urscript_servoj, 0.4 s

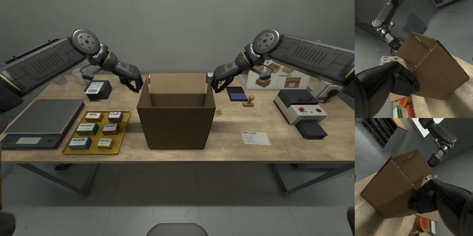R joints 104 45 -104 82 132 -60 -67, 573 -159 1146, 16 5 -99, -1 100 5, 0, tips 13 35 105, 17 44 106, 3 42 105, -11 42 102, -23 44 92. L joints 91 47 -83 83 118 -68 -61, 572 161 1149, 16 -5 -99, 1 100 -5, 0, tips 13 -35 105, 17 -45 106, 3 -42 105, -10 -42 102, -23 -44 92. Torso joints 816. Base. Head 0 49. Camera 133 0 1483, 66 0 -75, 0 -100 0
servoj([1.8134, 0.7911, -1.8104, 1.4288, 2.2964, -1.0510, -1.1762]) # right
rq_move(255) # right
set_thumb([0.013, 0.035, 0.105]) # right
set_index([0.017, 0.044, 0.106]) # right
set_middle([0.003, 0.042, 0.105]) # right
set_ring([-0.011, 0.042, 0.102]) # right
set_little([-0.023, 0.044, 0.092]) # right
servoj([1.5857, 0.8152, -1.4480, 1.4449, 2.0641, -1.1843, -1.0664]) # left
rq_move(255) # left
set_thumb([0.013, -0.035, 0.105]) # left
set_index([0.017, -0.045, 0.106]) # left
set_middle([0.003, -0.042, 0.105]) # left
set_ring([-0.010, -0.042, 0.102]) # left
set_little([-0.023, -0.044, 0.092]) # left
set_torso([0.816])
set_base([0.000, 0.000, 0.0000])
set_head([-0.0001, 0.8487])

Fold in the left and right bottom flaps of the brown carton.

servoj([1.8048, 0.7351, -1.8057, 1.4436, 2.2719, -1.0044, -1.1142]) # right
set_thumb([0.017, 0.067, 0.086]) # right
set_index([0.017, 0.028, 0.097]) # right
set_middle([0.004, 0.033, 0.100]) # right
servoj([1.5821, 0.7645, -1.4531, 1.4713, 2.0291, -1.1421, -0.9970]) # left
set_thumb([0.017, -0.067, 0.087]) # left
set_index([0.016, -0.027, 0.097]) # left
set_middle([0.004, -0.033, 0.101]) # left
set_little([-0.023, -0.043, 0.091]) # left
set_head([-0.0016, 0.8487])
